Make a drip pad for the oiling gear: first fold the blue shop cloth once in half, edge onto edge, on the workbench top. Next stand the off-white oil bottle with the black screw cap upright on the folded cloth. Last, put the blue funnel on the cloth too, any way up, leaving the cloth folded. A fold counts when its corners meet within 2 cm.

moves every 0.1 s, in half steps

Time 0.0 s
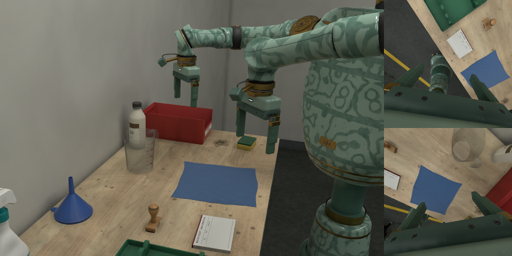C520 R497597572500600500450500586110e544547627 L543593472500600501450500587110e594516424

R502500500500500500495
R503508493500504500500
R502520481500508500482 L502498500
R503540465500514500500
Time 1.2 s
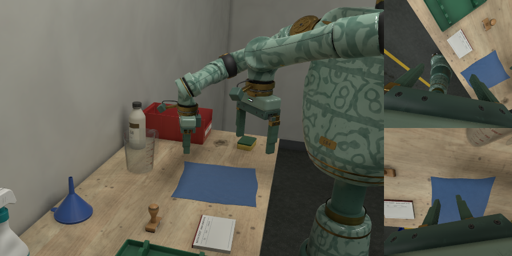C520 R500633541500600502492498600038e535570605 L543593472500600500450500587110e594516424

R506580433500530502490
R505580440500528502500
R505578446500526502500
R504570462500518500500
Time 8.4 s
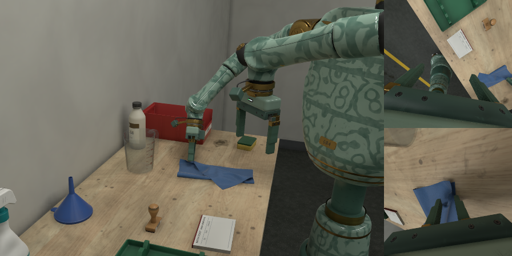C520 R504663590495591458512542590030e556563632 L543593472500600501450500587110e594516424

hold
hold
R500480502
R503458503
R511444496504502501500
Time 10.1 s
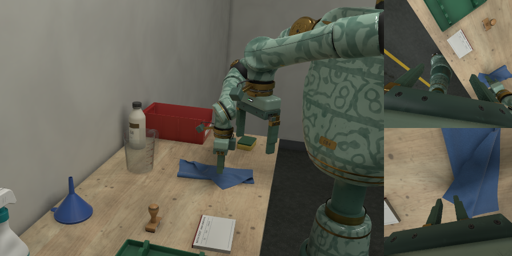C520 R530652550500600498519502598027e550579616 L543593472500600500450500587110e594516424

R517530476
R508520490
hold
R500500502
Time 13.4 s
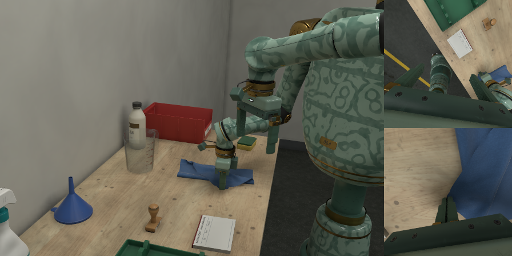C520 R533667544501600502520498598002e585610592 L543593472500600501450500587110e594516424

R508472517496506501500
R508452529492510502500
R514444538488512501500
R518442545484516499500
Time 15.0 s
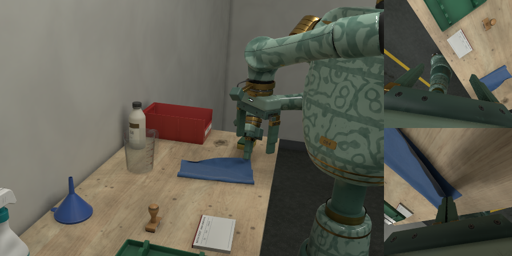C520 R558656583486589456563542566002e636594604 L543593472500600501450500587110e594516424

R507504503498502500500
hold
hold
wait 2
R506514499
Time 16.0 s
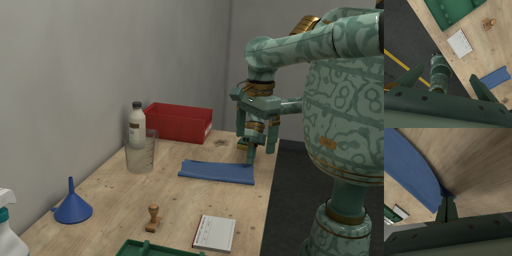C520 R561662583486589456563543565002e639595601 L543593472500600501450500587110e594516424

hold
R500500500
hold
R500498500500500500528
hold
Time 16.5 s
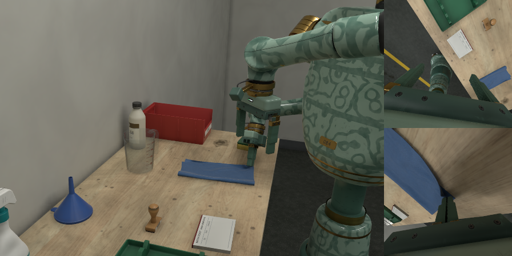C520 R562663583486589456563542565004e639595601 L543593472500600501450500587110e594516424

hold
hold
hold
hold
R503478505
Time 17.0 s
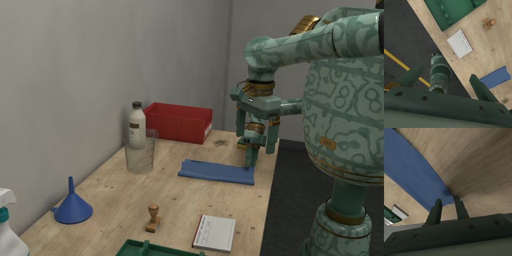C520 R562663583486589456563542565030e639595601 L543593472500600501450500587110e594516424

R500456508e508486519
R486446513504496499500e493488532
R467448515508490500500e467494548
R438466517516482499500e433506558
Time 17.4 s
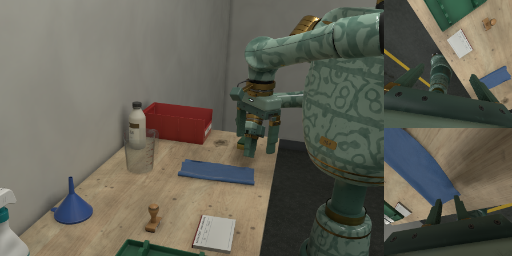C520 R559653585487590458560540569030e637592607 L543593472500600501450500587110e594516424

R416486516520476500500e400520556
R403496517522472499500e382522550
R403498517524472499500
R403498515525472501500
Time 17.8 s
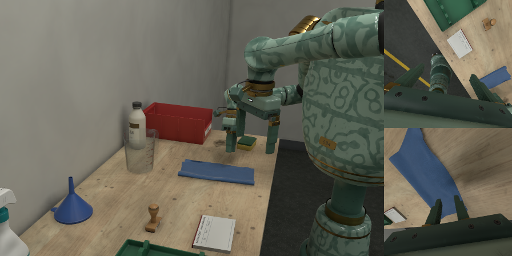C520 R540651589495596472546527584030e613596618 L543593472500600500450500587110e594516424

R403498515525472501500
R405498516525474501500e387500506
R410500517525474501503e397498496
R419506515523474501500e412498488
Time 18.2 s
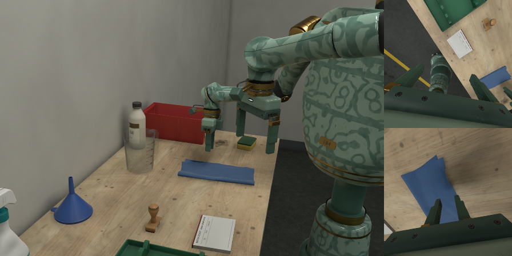C520 R520651592499599489528511595033e589596620 L543593472500600500450500587110e594516424

R433512512518478500500
R455524508511488502500
R472530504504496501500
R488520501
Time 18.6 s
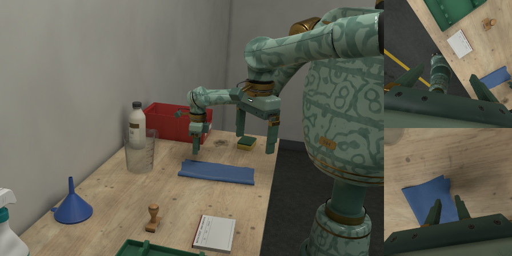C520 R509655594500600497518503598033e578596617 L543593472500600500450500587110e594516424

R498506498
hold
hold
R502500500
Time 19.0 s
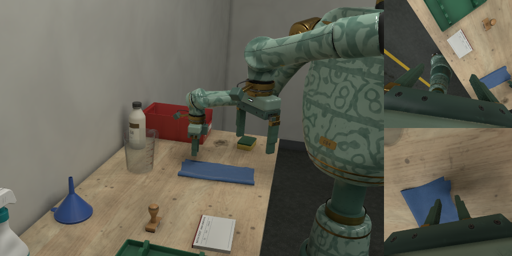C520 R508657594500600498518502598033e577597616 L543593472500600501450500587110e594516424

hold
R498510502
R498528509
R496540509
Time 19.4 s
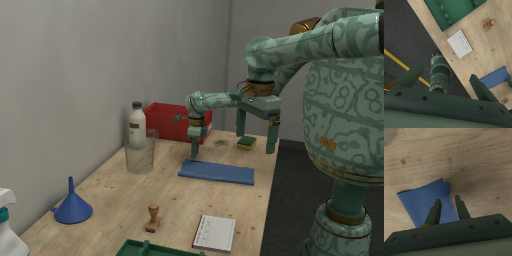C520 R508661595500600497518503598033e577597615 L543593472500600501450500587110e594516424

R497542507
R498530502
hold
R502502500
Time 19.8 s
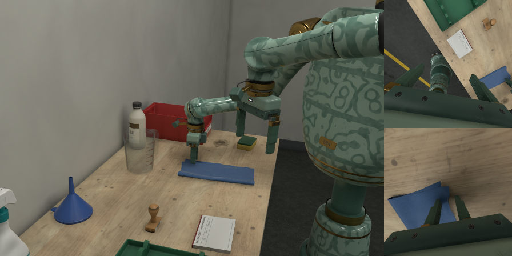C520 R507666595500600497518503598033e577598613 L543593472500600501450500587110e594516424

hold
hold
R500498500500500500467
hold
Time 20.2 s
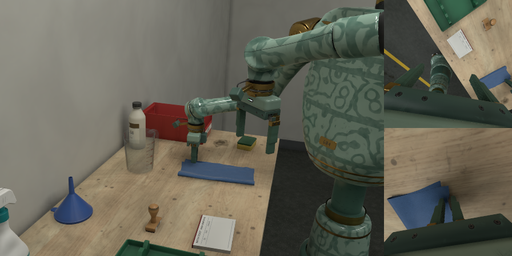C520 R507666595500600497518503598003e577598613 L543593472500600501450500587110e594516424

hold
hold
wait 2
R497482497
R494468493
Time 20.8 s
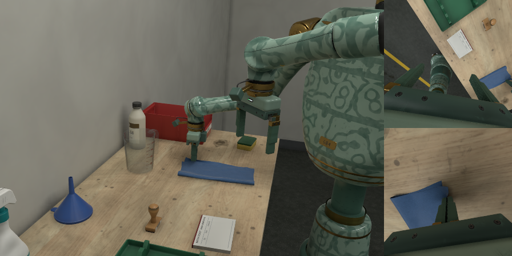C520 R507664595499600498518502598002e577598613 L543593472500600501450500587110e594516424

R491472488
R491490486
R491510486
R494526489
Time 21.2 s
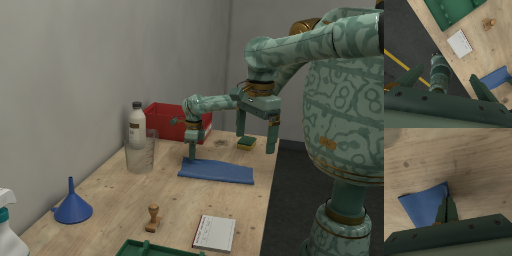C520 R505662592500600498518502598002e575598613 L543593472500600501450500587110e594516424

R497522495
hold
hold
hold
hold
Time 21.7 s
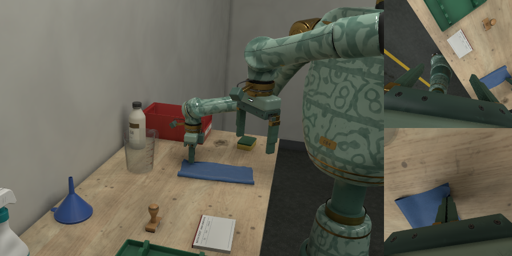C520 R505665592500600498518502598002e574599611 L543593472500600501450500587110e594516424

R500500500500500500533
hold
hold
hold
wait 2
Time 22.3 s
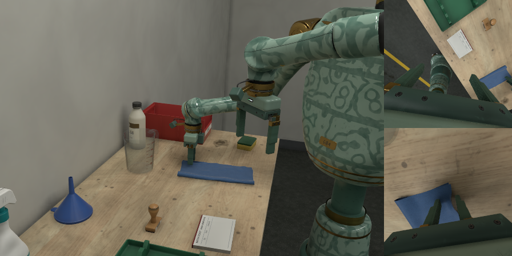C520 R505665592500600498518502598035e574599611 L543593472500600501450500587110e594516424

R502476500
R500450502500500502503e504494511
R491432508501500504500
R481428516502498508507
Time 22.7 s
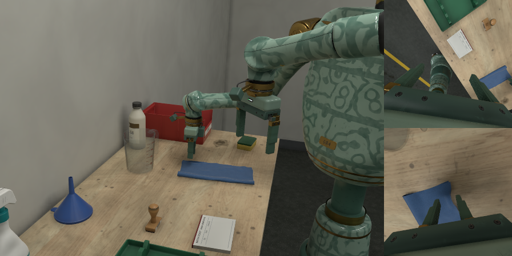C520 R504657592498600498518503598038e574597613 L543593472500600501450500587110e594516424

R458426534502496520500
R441426548504496530507
R432428556505496534500
R430430556505496534507
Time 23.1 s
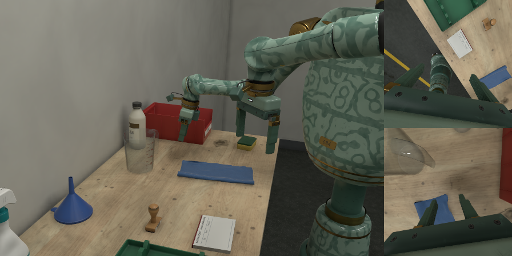C520 R493641601480598500514503599052e574592619 L543593472500600501450500587110e594516424

R431430558505496534500e497488513
R431428558506496536508
R430428556506496536500
R430428556506494536507
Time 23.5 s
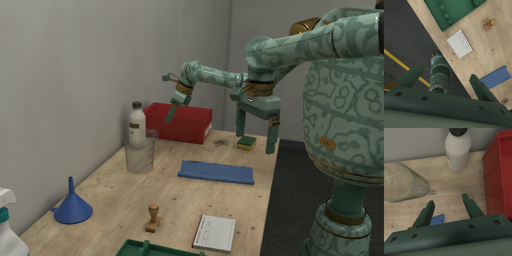C520 R480628612459591502511503599067e572589622 L543593472500600501450500587110e594516424

R430428556506494536500
R432430556506496536506
R435442549505496534500
R439456542506496529500
